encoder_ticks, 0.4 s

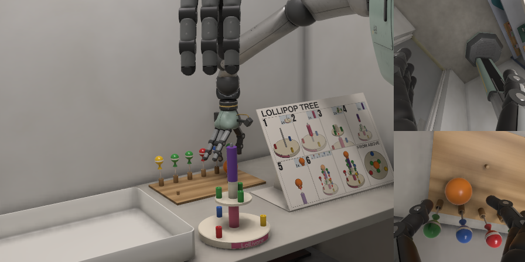R joints 83 63 -123 57 -55 17 34, 484 -632 87, 0 0 -100, 55 84 0, 77, tips 0 -48 145, 23 102 129, 0 47 146, -23 95 135. L joints 1 134 13 119 -75 44 -140, 389 400 507, 0 0 -100, 0 -100 0, 126, tips 0 76 145, 23 -74 147, 0 -74 147, -23 -74 147. Torso joints 914. Base. Camera 315 1023 562, 16 -96 -23, -99 -15 -4
2996,2760,654,2692,1427,2245,2431,77,0,-48,145,23,102,129,0,47,146,-23,95,135,2057,3572,2200,3404,1192,2548,458,126,0,76,145,23,-74,147,0,-74,147,-23,-74,147,914,0,0,2048

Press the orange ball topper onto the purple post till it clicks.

2991,2758,655,2691,1430,2244,2434,76,0,-46,145,23,102,129,0,45,146,-23,100,131,2056,3572,2200,3404,1192,2548,458,126,0,76,145,23,-74,147,0,-74,147,-23,-74,147,914,0,0,2048
